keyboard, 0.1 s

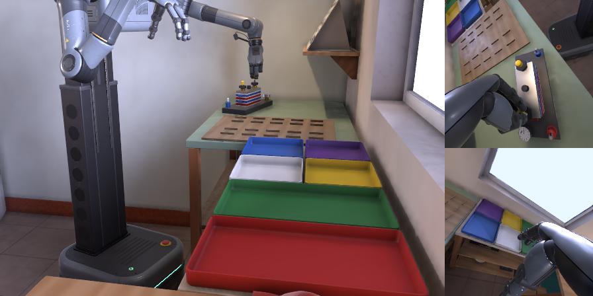R -153 36 1277, 0 100 0, 88 0 -48, 96, tips 17 -13 122, 29 106 123, 6 107 125, -18 107 121. L 148 241 2079, 8 88 47, -3 -47 88, 4, tips 17 -35 123, 24 -54 124, 6 -58 125, -14 -43 57. Base. Camera 1198, 0 28 96, 100 0 0

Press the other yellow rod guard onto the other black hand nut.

L> d1 i1 l2 x4
